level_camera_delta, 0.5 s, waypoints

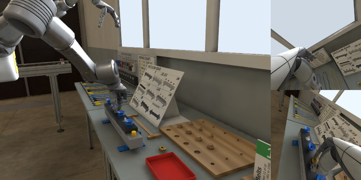R -98 320 917, 0 100 0, 33 0 95, 12, tips 15 30 134, 17 69 135, 7 47 76, -11 43 69. L -159 -91 1338, 0 100 0, -84 0 -54, 104, tips 9 10 133, 25 -112 135, 6 -113 135, -11 -113 131. Camera 415, -1 24 97, 100 5 0

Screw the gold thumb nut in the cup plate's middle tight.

R500500501500558500488t501511497i502488497m500500494r500501495 L500500500
